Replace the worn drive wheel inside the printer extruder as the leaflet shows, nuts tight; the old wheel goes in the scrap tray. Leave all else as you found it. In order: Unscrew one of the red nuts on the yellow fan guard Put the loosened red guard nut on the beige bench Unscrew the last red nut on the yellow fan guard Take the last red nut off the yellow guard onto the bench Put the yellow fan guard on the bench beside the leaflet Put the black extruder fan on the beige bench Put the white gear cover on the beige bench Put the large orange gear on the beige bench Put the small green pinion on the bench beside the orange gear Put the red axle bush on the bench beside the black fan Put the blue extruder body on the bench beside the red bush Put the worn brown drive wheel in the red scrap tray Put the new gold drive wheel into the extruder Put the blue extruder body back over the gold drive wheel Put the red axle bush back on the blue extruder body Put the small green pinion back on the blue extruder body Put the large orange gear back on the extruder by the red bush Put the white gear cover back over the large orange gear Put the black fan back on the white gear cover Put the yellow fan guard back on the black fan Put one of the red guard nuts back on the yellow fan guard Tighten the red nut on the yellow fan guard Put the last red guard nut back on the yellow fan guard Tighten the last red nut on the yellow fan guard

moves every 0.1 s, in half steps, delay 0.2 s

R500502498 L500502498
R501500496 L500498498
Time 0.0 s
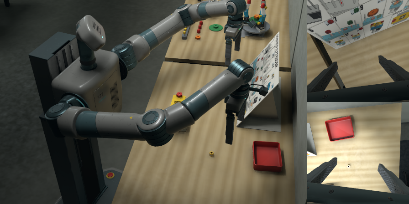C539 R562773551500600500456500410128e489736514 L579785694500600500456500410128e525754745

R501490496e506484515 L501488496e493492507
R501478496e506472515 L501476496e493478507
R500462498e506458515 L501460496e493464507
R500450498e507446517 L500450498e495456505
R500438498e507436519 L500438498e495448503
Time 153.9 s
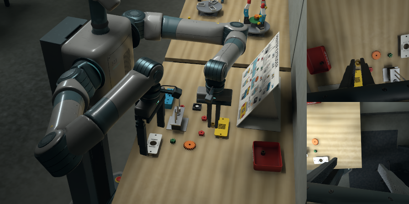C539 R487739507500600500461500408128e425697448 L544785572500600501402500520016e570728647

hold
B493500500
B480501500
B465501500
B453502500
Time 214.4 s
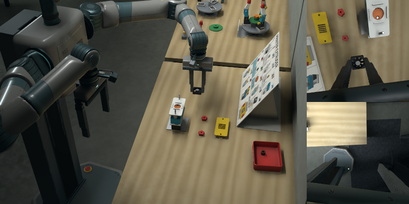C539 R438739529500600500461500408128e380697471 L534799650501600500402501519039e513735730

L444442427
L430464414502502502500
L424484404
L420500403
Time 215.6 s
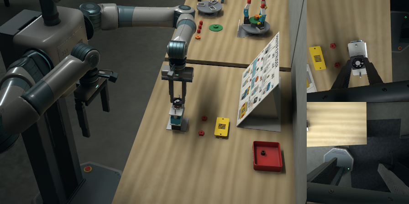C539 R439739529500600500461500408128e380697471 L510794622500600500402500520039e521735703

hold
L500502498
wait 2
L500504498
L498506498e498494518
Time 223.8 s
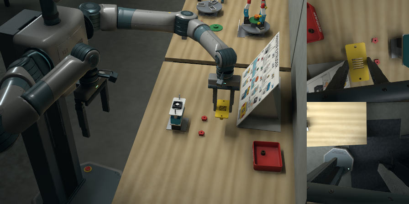C539 R439739529500600500461500408128e380696471 L558797612501600500402501520054e522734687

L396454519
L380478524
L372492524
L370502525e493504554
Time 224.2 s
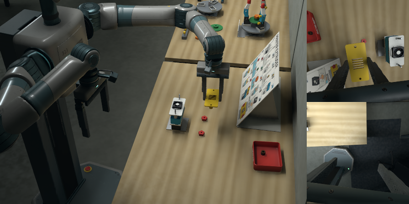C539 R438739529500600500461500408128e380696471 L544785615502600499402502520054e523728693

L370504523
L379510521
L391518520
L426528513
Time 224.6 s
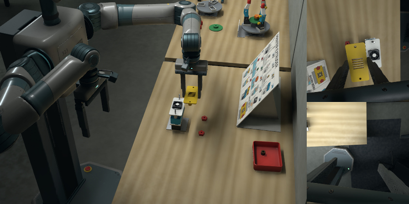C539 R438739529500600500461500408128e380697471 L523784619502600499402502520054e522728701

L458532505
L484526501
L495516497
hold
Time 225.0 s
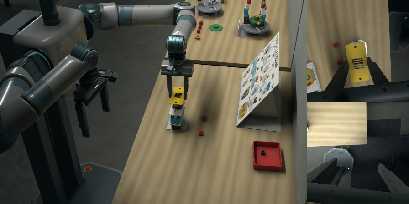C539 R438739529500600500461500408128e380697471 L511787622501600500402501520054e521731703

hold
hold
hold
L502504498500502500500
hold
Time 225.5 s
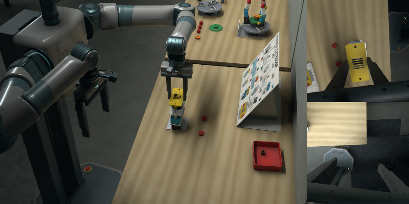C539 R438739529500600500461500408128e380697471 L510789622500600500402500520054e521732703

L502508498
L500512498
L500516498
L501518496
L501520496
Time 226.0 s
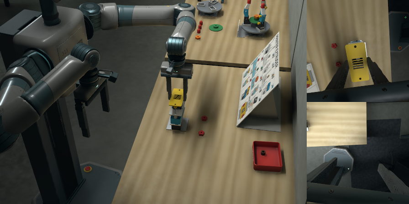C539 R438739529500600500461500408128e380697471 L510790622500600500402500521054e521733703

L503522497
L502524498
L500524498
L500522498
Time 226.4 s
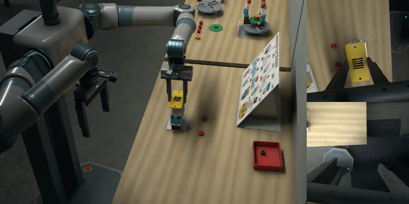C539 R439739529500600500461500408128e380697471 L510793622500600500402500521054e521734703

L500518498
hold
hold
L501504496
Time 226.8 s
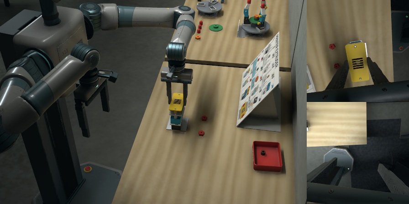C539 R439739529500600500461500408128e380697471 L510796622500600500402500521054e521736704

hold
hold
hold
L502504498
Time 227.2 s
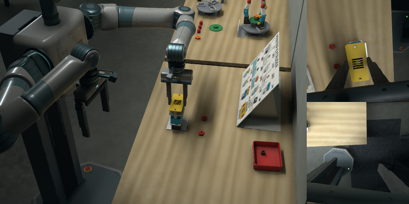C539 R438739529500600500461500408128e380697471 L510797622500600500402500521054e520737704

L502508498
L502512498
L501514496
hold
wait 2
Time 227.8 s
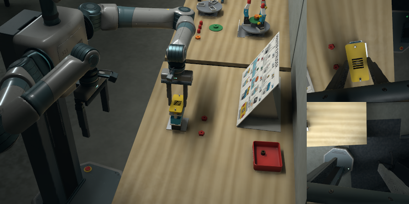C539 R438739529500600500461500408128e380697471 L510798622500600500402500521054e520738704

L500504498502500500517
hold
hold
hold
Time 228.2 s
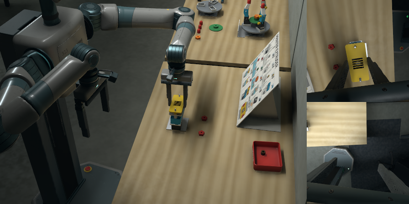C539 R438739529500600500461500408128e380697471 L510799622500600500402500521069e520738704

L503500497
L503488497
L503474495
L513448488
L527432477500500500471
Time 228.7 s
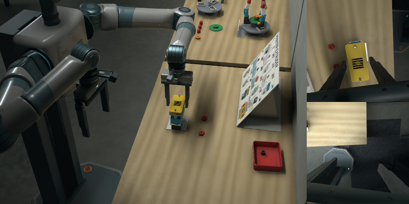C539 R438739529500600500461500408128e380697471 L510798622500600501402500521071e520738703

L559442455
L586470434e509472457
L604506424e507488446
L604532424500498500500
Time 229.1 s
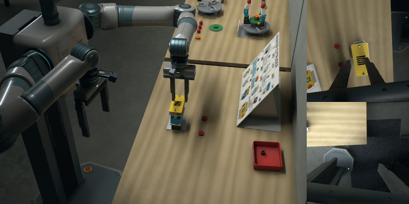C539 R438739529500600500461500408128e380697471 L514788619500600500402500521042e522732700

L585558438
L563578454
L538594473
L522602484
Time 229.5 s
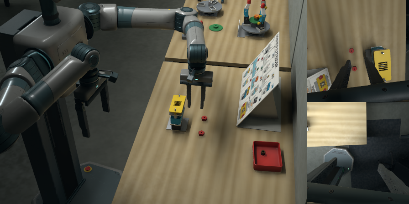C539 R439739529500600500461500408128e380696471 L531791607499600501402499520042e523732688

L510608492
L503604495
L502586498
L502562498
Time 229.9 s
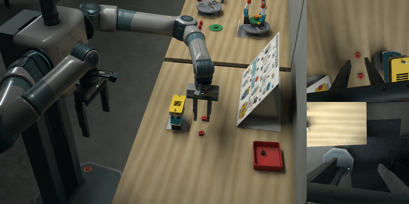C539 R438739529500600500461500408128e380696471 L535807604499600501402499520042e522740685

L500536498
hold
hold
hold
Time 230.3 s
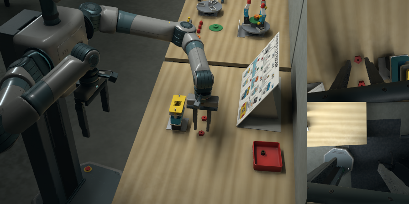C539 R439739529500600500461500408128e380696471 L536819604500600500402500520042e520747684

hold
L502510498
L502516498
L500528498
L500536498e498508510
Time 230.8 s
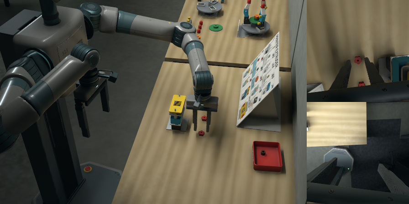C539 R438739529500600500461500408128e380696471 L536819603500600500402500520042e520747685

L500536498e498508510
L502528498e498508510
hold
hold
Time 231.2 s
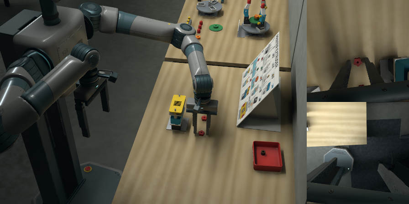C539 R439739529500600500461500408128e380696471 L535824604500600500402500520042e520749684

hold
L500504498500498500471
hold
hold
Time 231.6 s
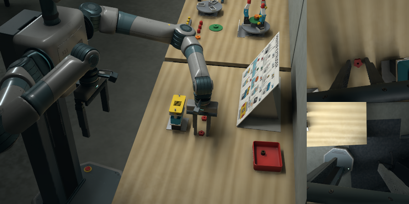C539 R439739529500600500461500408128e380696471 L536826604500600500402500520042e519750684

hold
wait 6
L500492498
L500474498
L503444497
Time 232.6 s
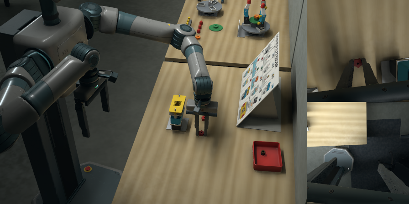C539 R438739529500600500461500408128e380696471 L536826604500600500402500519025e519750684

L503416497
L503396497
L500390498
L496388499502496500500
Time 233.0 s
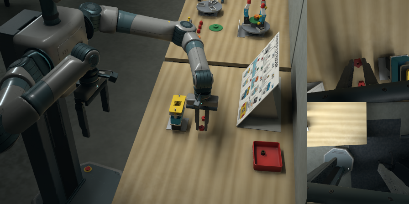C539 R439739529500600500461500408128e380696471 L536816604500600500402500519025e520746685

L488390499502488500500e510438512
L464398505502466502500e508442520
L441410510500444502500
L415438515500420502500
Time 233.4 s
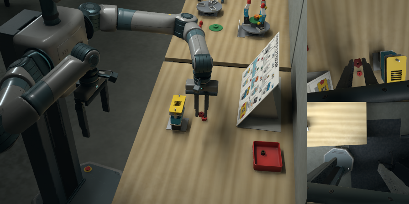C539 R439739529500600500461500408128e380696471 L535799604501600500401501517025e522736686

L400464518502406502500
L394490518502400502500
L398508519502402502500
L423522514502426502500
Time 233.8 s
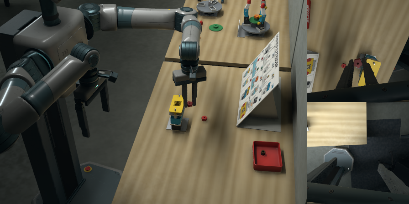C539 R438739529500600500461500408128e380697471 L520786607501600499405501469025e523730689

L453534508501454504500
L481530502
hold
L499508496500498500500
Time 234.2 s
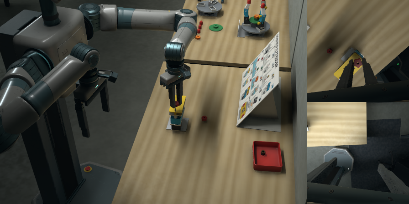C539 R438739529500600500461500408128e380697471 L508789610500600500425500434025e523733690

L501504496
hold
hold
L501504496
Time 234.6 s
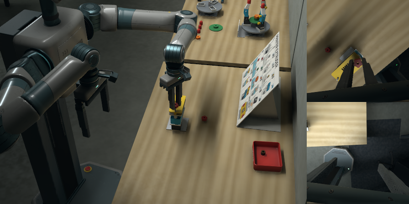C539 R439739529500600500461500408128e380697471 L507790610500600500426500433025e522735690

L501506496
L501508496
L501512496
L501516496
L500518498
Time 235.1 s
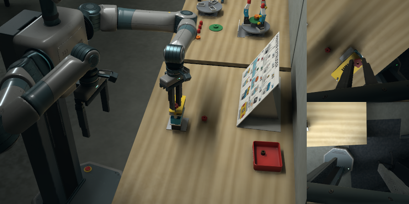C539 R439739529500600500461500408128e380697471 L507790610500600500426500433025e522735690

L500518498
L500516498
L501514496
L503510497500508500500
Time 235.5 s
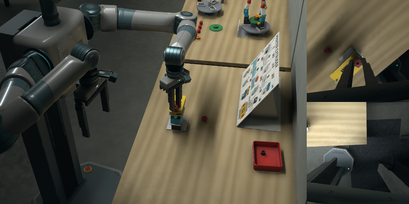C539 R438739529500600500461500408128e380697471 L507793610500600500426500433025e522737690

L503508497500548500500
L503506497500594500500e501488516
L503506497500628500500
L501506496500642500500
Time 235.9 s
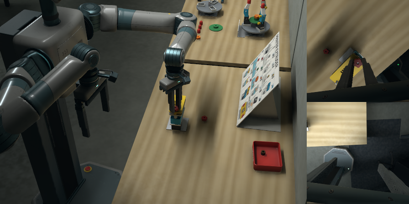C539 R438739529500600500461500408128e380697471 L507794610500600500421500439025e522737690

L501506496500644500500
L501506496500646500500
L501506496500646500500
L501506496500648500500
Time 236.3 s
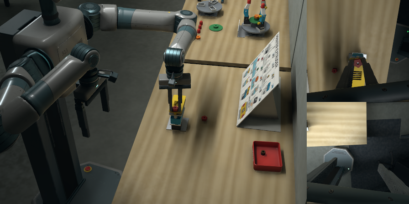C539 R438739529500600500461500408128e380697471 L507794610500600500401500511025e522735690

L501506496500648500500e501484515
L501506496500648500500
L501506496500646500500
L501508496500646500500
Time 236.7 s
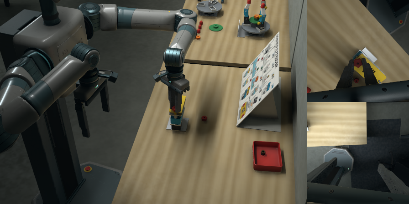C539 R438739529500600500461500408128e380697471 L507794610500600500444500583025e522733690

L501508496500646500500
L500508498500646500500
L500508498500648500500
L500508498500648500500
